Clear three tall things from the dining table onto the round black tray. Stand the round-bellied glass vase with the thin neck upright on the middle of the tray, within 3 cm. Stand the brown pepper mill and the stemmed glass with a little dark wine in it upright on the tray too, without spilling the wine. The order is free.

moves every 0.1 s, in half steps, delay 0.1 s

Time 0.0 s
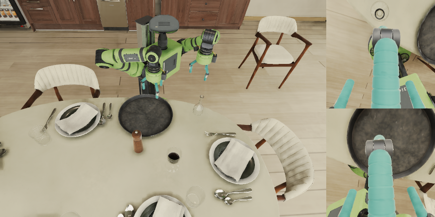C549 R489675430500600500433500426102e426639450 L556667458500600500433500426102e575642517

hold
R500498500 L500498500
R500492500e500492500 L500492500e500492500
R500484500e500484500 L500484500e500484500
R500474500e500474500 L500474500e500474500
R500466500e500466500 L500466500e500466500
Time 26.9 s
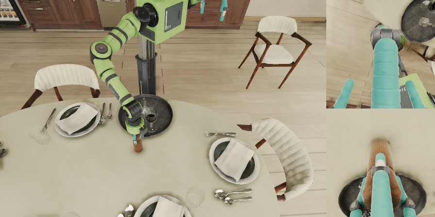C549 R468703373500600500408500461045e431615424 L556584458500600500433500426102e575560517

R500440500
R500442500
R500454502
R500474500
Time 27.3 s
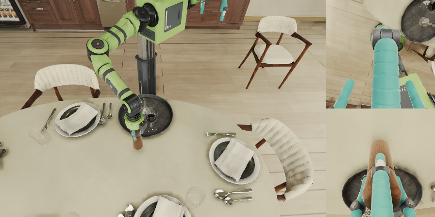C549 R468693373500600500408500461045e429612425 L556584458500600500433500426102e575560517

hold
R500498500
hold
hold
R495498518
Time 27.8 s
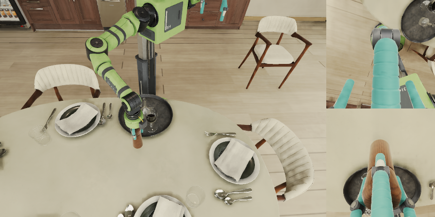C549 R468692373500600500408500461045e428611425 L556584458500600500433500426102e575560517

R488498539
R475500571
R468498595500500500500
R461498614e433454555
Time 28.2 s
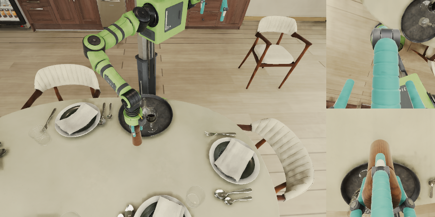C549 R466692381500600500408500461045e421606430 L556584458500600500433500426102e575560517

R458498622e437454561
R458498626e441454565
R460500624
R463512618
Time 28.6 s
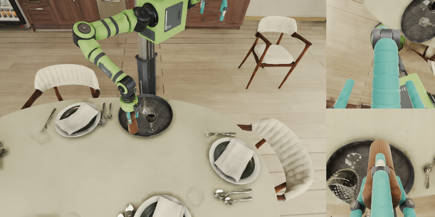C549 R458692402500600499408500461045e411598441 L556584458500600500433500426102e575559517

R465528607
R474546577
R486554543
R495548518
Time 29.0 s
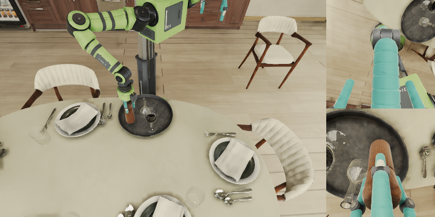C549 R453698419500600500408500461045e408594445 L556584459500600500433500426102e575559517

R498534504
R500518502
hold
hold
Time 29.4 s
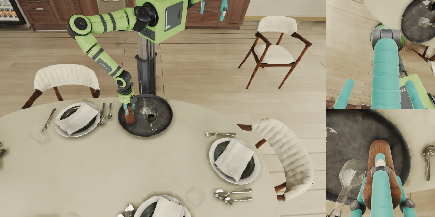C549 R452703420500600500408500461045e409596443 L556584458500600500433500426102e575559517

hold
hold
R500502498500500500533
hold
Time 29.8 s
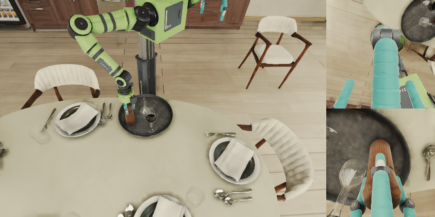C549 R452703421500600500408500461045e409596443 L556584458500600500433500426102e575559517

hold
hold
R500496500
R500484500
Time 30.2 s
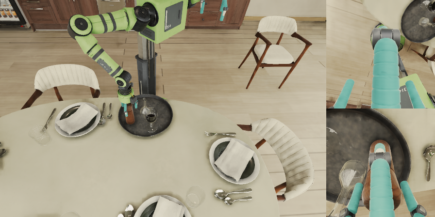C549 R452704420500600500408500461078e409596443 L556584458500600500433500426102e575559517

R500468500
R500444500
R500420500e476472547
R500402500
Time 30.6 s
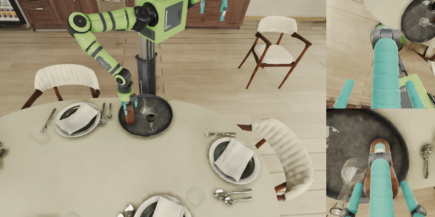C549 R452697420500600500408500461078e407592448 L556584458500600500433500426102e575559517

R496394498
R481398481
R466412462
R450436446
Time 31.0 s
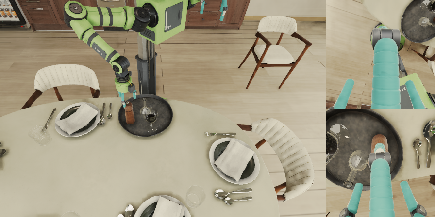C549 R451679419500600500408500461078e403586457 L556584458500600500433500426102e575560517

R447460441e493500514
R452478448
R468486462
R483492479
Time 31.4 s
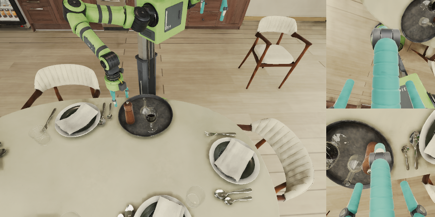C549 R442671409500600500408500461078e402586459 L556584458500600500433500426102e575560517

hold
hold
hold
hold
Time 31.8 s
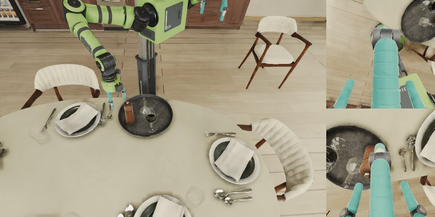C549 R441671408500600500408500461078e402586459 L556584458500600500433500426102e575560517

hold
hold
hold
hold
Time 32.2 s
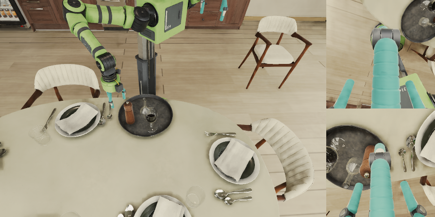C549 R441671407500600500408500461078e402586459 L556584458500600500433500426102e575560517

hold
hold
hold
hold
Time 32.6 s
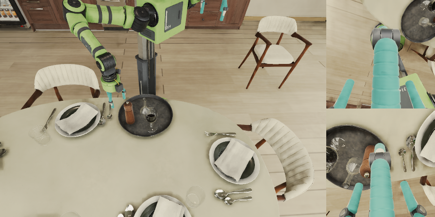C549 R441671407500600500408500461078e402586459 L556584458500600500433500426102e575560517

done
